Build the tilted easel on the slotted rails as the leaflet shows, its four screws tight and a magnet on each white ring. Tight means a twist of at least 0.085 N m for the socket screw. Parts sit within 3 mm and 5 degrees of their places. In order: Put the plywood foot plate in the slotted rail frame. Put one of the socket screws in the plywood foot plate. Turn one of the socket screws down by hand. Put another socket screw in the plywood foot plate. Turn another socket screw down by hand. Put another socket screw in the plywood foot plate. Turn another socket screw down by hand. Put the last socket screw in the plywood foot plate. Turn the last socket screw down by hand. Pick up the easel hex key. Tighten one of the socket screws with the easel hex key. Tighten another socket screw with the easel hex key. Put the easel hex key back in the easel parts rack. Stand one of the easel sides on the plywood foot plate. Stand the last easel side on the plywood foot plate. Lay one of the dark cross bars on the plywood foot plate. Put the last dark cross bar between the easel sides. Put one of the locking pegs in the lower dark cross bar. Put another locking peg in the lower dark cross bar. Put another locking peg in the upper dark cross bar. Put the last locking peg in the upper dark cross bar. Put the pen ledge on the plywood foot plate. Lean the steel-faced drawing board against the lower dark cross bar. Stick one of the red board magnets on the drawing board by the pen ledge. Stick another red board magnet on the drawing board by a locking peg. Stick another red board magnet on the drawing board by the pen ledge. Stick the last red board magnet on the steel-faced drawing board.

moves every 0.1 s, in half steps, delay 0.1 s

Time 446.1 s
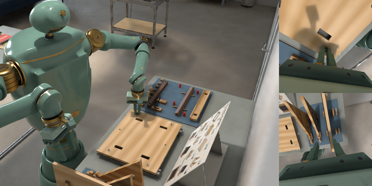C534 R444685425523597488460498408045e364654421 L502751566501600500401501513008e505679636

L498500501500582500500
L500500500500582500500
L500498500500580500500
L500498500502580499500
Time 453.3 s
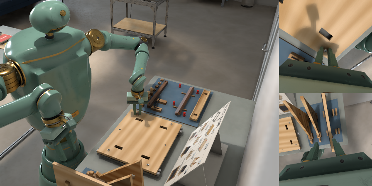C534 R444685425523597488460498408045e364654421 L502751566502600500400502501015e505679636

hold
L500500500500500500497
hold
L500500500500500500497
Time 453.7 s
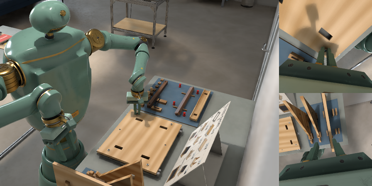C534 R444685425523597488460498408045e364654421 L502751566502600500400502501009e505679636

hold
hold
hold
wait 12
L500500500500510500500
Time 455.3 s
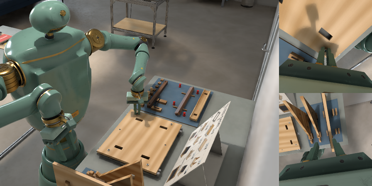C534 R444685425523597488460498408045e364654421 L502751566502600500400502501008e505679636

L500500500500540500500
L500500500500568500500
L500500500500578500500
L500500500500580500500
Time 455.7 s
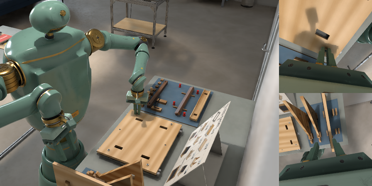C534 R444685425523597488460498408045e364654421 L502751566501600500404501527008e504679636

L500500500500580500500
L500500500500582500500
L500500500500582500500
L500500500500580500500
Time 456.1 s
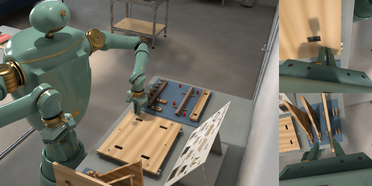C534 R444685425523597488460498408045e364654421 L502751566501600499436501577008e504679637

L500500500500580500500
L500500500499580498500
L500500500499582498500
L500500500500582500500
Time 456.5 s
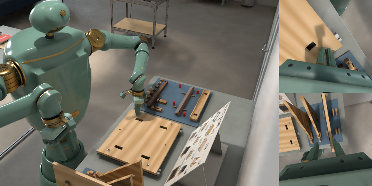C534 R444685425523597488460498408045e364654421 L502751566500600499490501599008e504679637

L500500500502582499500
L500500500502580499500
L500500500500580500500
L498498501500582500500
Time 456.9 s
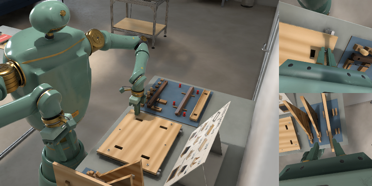C534 R444685425523597488460498408045e364654421 L503751566500600499548501588008e504679637

L498498501500580500500
L498498501500580500500
L498498501500580500500
L498498501500580500500
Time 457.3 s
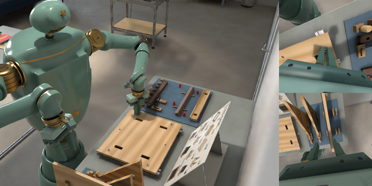C534 R444685425523597488460498408045e364654421 L503751566500600499589501546008e504679637

L498498501500572500500
L500498500500542500500
hold
hold
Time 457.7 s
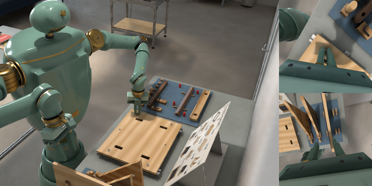C534 R444685425523597488460498408045e364654421 L503751566499600500600501500008e504679637

L500500500500500500507
hold
hold
hold
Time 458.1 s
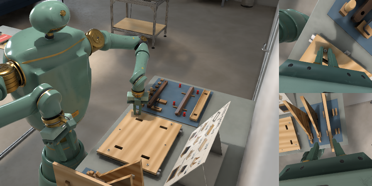C534 R444685425523597488460498408045e364654421 L503751566499600500600501499015e504679637

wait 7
L498498501500492500500
L498498501500470500500
L500500500500448500500
L500500500500438500500
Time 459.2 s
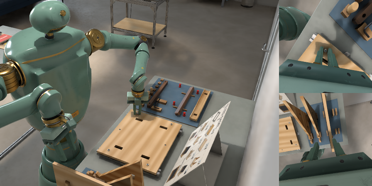C534 R444685425523597488460498408045e364654421 L502751566499600500600501508015e504679637

L500500500500436500500
L498498501500438500500
L498498501500438500500
L500500500500436500500
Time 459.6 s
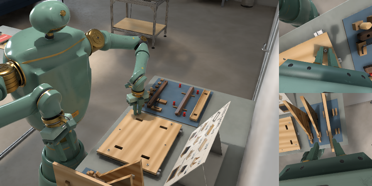C534 R444685425523597488460498408045e364654421 L503751566500600499586501552015e504679637

L500500500500436500500
L500500500500438500500
L498500501499438498500
L498500501499438498500
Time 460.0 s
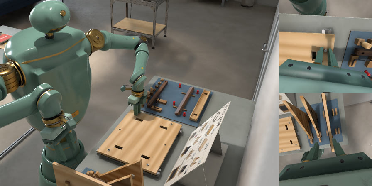C534 R444685425523597488460498408045e364654421 L503751566500600499553501585015e504679637

L500498500500438500500
L500498500500438500500
L500500500500438500500
L500500500500438500500
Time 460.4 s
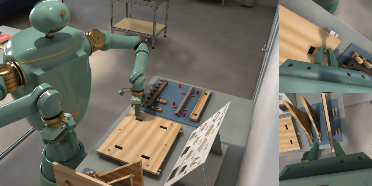C534 R444685425523597488460498408045e364654421 L503751566501600499510501600015e504679637

L500500500500438500500
L500500500500438500500
L498500501500436500500
L498498501500436500500
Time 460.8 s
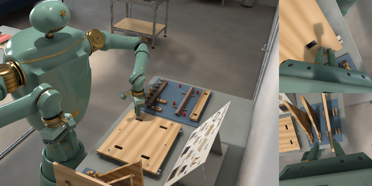C534 R444685425523597488460498408045e364654421 L503751566501600499464501593015e504680637

L498498501500438500500
L500498500500438500500
L500500500500438500500
L500500500500438500500
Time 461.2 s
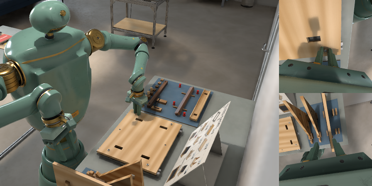C534 R444685425523597488460498408045e364654421 L502751566502600500426501567015e504680636

L500500503498438501500
L500498503497436500500
L498498501500436500500
L500500500500446500500
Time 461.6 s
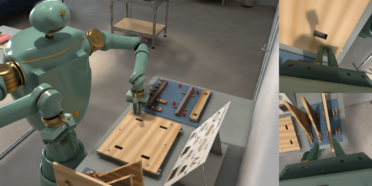C534 R444685425523597488460498408045e364654421 L502751566502600500404502526015e504680637

L500500500500470500500
L500500500500490500500
hold
hold
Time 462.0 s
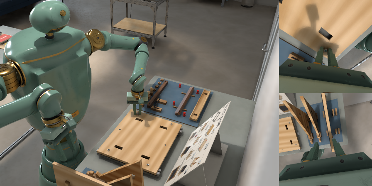C534 R444685425523597488460498408045e364654421 L502751566502600500400502501015e504680636

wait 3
L498498501500500500496
hold
hold
L500500500500500500497
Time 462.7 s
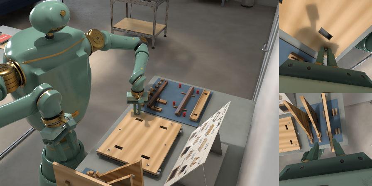C534 R444685425523597488460498408045e364654421 L502751566501600500400501501011e504680636

hold
L500500500500500500497
hold
hold
